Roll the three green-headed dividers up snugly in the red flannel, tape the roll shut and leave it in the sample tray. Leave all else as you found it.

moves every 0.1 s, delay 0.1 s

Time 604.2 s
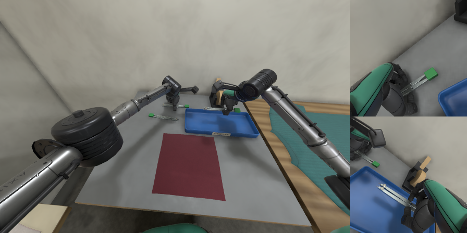C543 R558582353500600500509500600006t518532606i518561608m506545563r490543556l478542551e607566269 L503603388500600500496500400017t517476606i517430608m506456574r490460566l478461560e460544289

L500505499
L500499500
L500499500
hold
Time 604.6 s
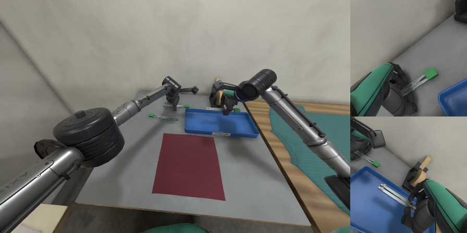C543 R558582353500600500509500600006t518532606i518561608m506545563r490543556l478542551e607566269 L503603388500600500496500400017t517476606i517430607m506456574r490460566l478461560e461544289

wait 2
Li500499501
L500500499t501495500i501505500
hold
Li500505500
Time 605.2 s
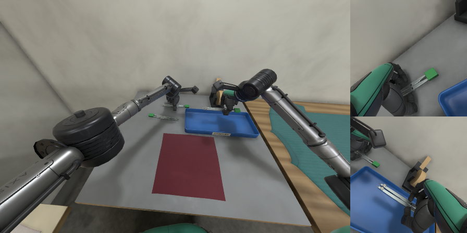C543 R558581353500600500509500600006t518532606i518561608m506545563r490543556l478542551e607566269 L503603388500600500496500400014t517473606i518433608m506456574r490460566l478461560e460544289

Li500505500
Lt500499500
Lt500498500i501505500
Rt499505497i502491496 Lt500497500i501505500
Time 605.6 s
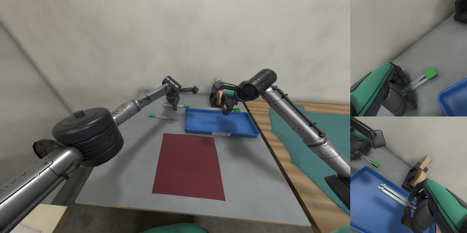C543 R558581353500600500509500600006t518532606i518561608m506545563r490543556l478542551e607566269 L503603388500600500496500400008t518470606i518438608m506456574r490460566l478461560e460544289

Li500502500
Lt500499499i500502499r500500499l501500499
Lt500496497i500504497m500500497r500500497l501500497
Lt500493496i501507496
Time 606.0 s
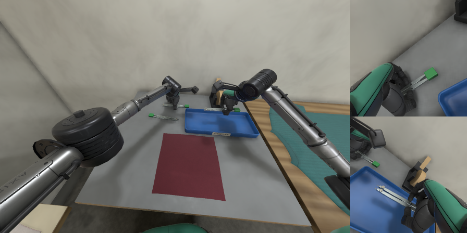C543 R558581353500600500509500600006t517532607i519561608m506545563r490543556l478542551e607566269 L503603388500600500496500400006t518469607i518439608m506456574r490460566l479461560e460544289

Lm500500497r500500497l501500497
Lt501493497i502508496m500500497r500500497l501500497
Lm500500497r500500497
L500501500m500500497r500500497l500500498
